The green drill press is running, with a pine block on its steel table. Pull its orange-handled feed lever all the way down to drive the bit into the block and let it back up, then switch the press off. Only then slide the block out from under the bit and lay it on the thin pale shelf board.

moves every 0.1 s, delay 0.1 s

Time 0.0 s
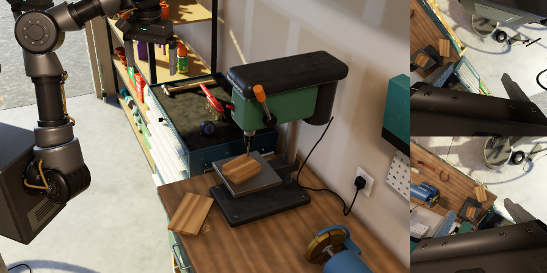C536 R464622483500600500408500540110e399595481 L381617524500600500408500540110e314597524

hold
R503501499499499500500
R508502496498497500500
R518504492496493500500
R528506488493489500500
R536510486490485499500
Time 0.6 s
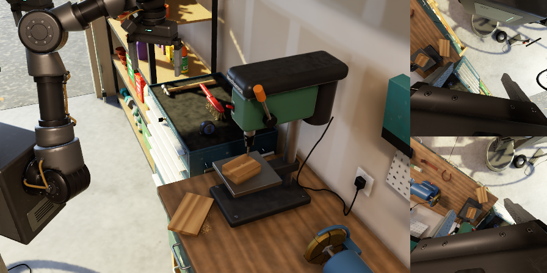C536 R467622482500600497407501536110e402595481 L380617524500600500408500540110e314597524

R539512485489484499500
R541514485489482499500
R541516485490482499500
R541518486490482499500
R540520487490482498500
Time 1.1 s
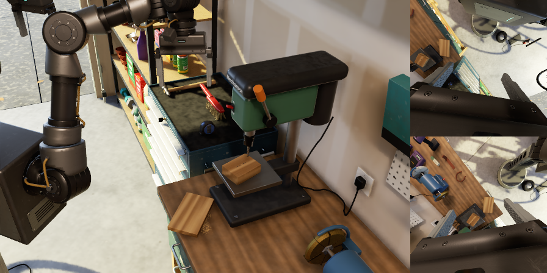C536 R486628474503598481400505508110e414596481 L381617524500600500408500540110e314597524

R539523489490482498500
R538525491490481498500
R536527494491481498500
R534530498491481497500
R531533500492481497500e509499493
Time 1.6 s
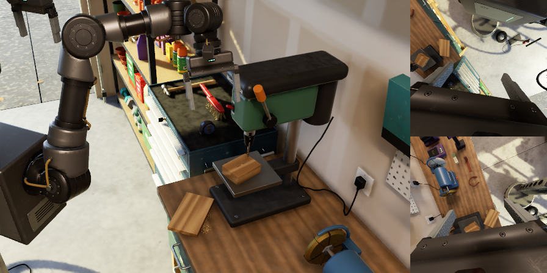C536 R506642469514593467404505473110e425596478 L381617524500600500408500540110e314597524

R527536502492481497500e504500498
R523539504493480497500e501501503
R521542508494480496500e499504510
R517543512495480496500e497506517
R514544515495480495500e495509525
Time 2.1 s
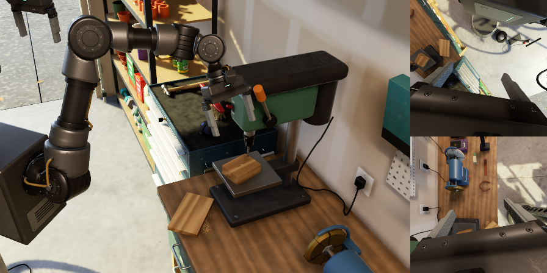C536 R518658469528588462416504446110e428597479 L381617524500600500408500540110e314597524

R511546518496480495500e494513531
R508547520497480494500e494517537
R505548522497480494500e495520539
R502548523498480494500e497519534
R500546523498480494500e500517525
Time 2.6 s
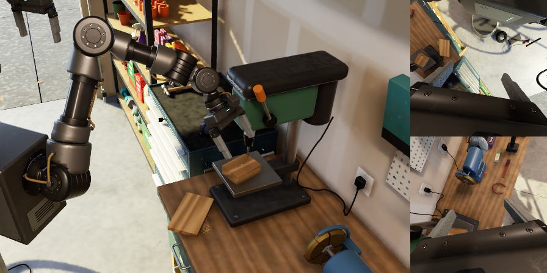C536 R524683479549582469442505419110e427604494 L381617524500600500408500540110e314597524

R499544523499480494500e502515520
R497543524499480493500e504515519
R497541524499480493500
R495539525499480493500
R494537526499480493500e505525526
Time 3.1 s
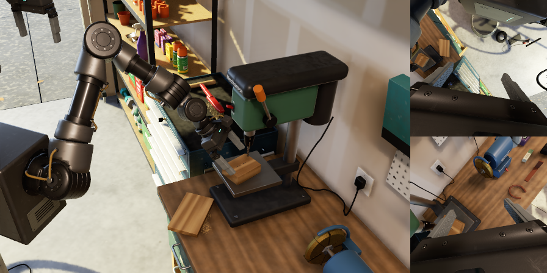C536 R524704490565575487472507404110e429613506 L381617524500600500408500540110e314597524

R493535526500480493500e503529528
R493532526500481493500e506528524
R493530525501481492500e507530523
R493530524501481492500e508534525
R493529523501480492500e510536523
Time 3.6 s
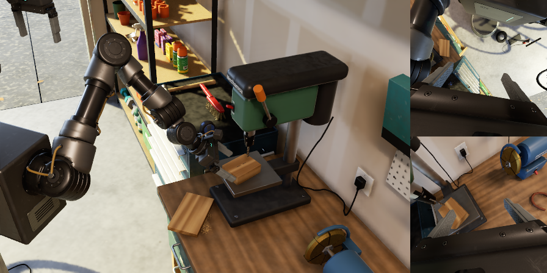C536 R521721503575566510506508400110e431626518 L381617524500600500408500540110e314597524

R493529524500480492500e510539522
R492528523501481491500e511540519
R492526524501481491500e511543518
R492524523501481491500e515539513
R492522523501481492500e520537508
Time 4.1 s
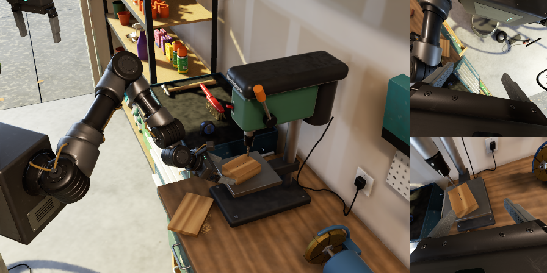C536 R517735515576555535538505408110e436645528 L381617524500600500408500540110e314597524

R493520520501483493500e526527500
R495515517501486494500e528520495
R497510512501490495500e525516494
R498507508501493496500e518514495
R499504505e510509498
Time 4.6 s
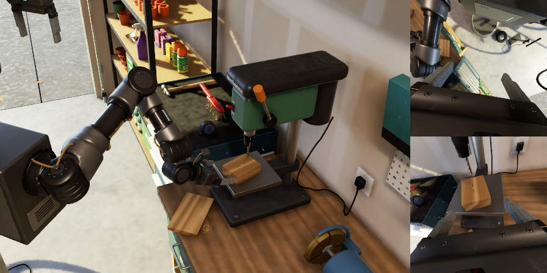C536 R515742523571546552559500419110e446659529 L381617524500600500408500540110e314597524

R499501504e506503499
Re503501499
hold
hold
R506504505
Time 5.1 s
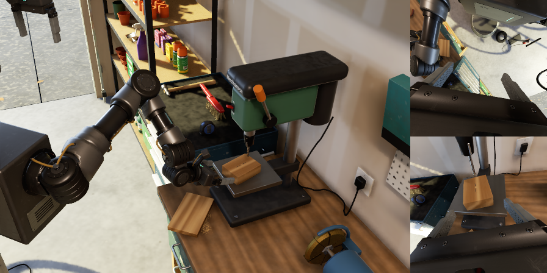C536 R514743524571545554561500421110e448661529 L381617524500600500408500540110e314597524

R513509511
R519513518500499500500e487516510
R524515521e489522509
R527516522e489528510
R526516521e489530509
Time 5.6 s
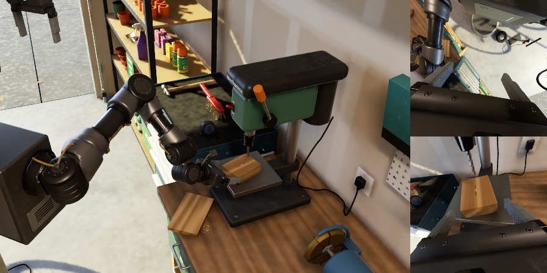C536 R523749531570546555562500421110e444667532 L380617524500600500408500540110e314597524

R521514516e492527506
R515510513e497518503
R508504507
hold
hold
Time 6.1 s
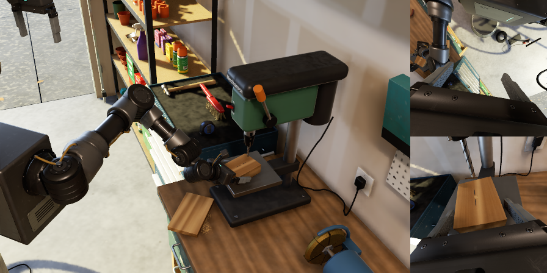C536 R531754537570546555561500421110e442677535 L381617524500600500408500540110e314597524

R500500500500500500460
R500500500500500500460
R500500500500500500460
hold
R500499500500500500460
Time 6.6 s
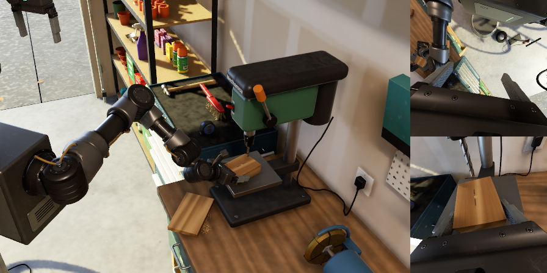C536 R531754537570546555561500421088e442677535 L381617524500600500408500540110e314597524

R500499500500500500490
R500499500500500500490
R499500500500500500490
hold
hold
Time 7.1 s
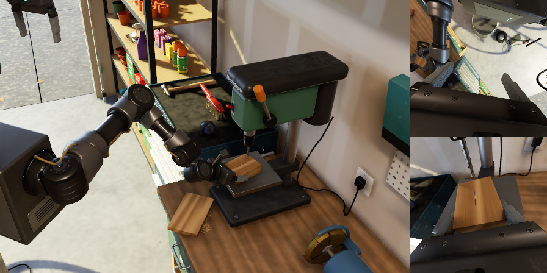C536 R531754537570546555561500421088e442677535 L381617524500600500408500540110e314597524

hold
hold
hold
R505499503
R511499505
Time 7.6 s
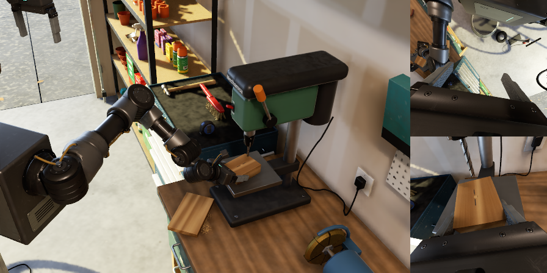C536 R531754537570546555561500421088e442677535 L381617524500600500408500540110e314597524

R514500507
R513500506
hold
R503500501
hold
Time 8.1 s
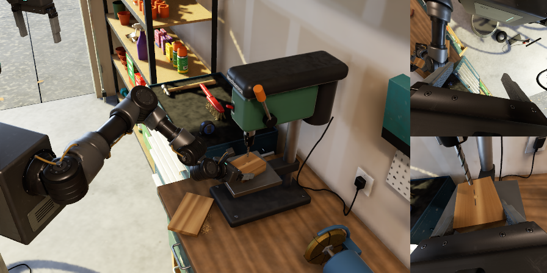C536 R536754540570546555561500421088e444678534 L381617524500600500408500540110e314597524

hold
R500500500500500500522
hold
hold
hold
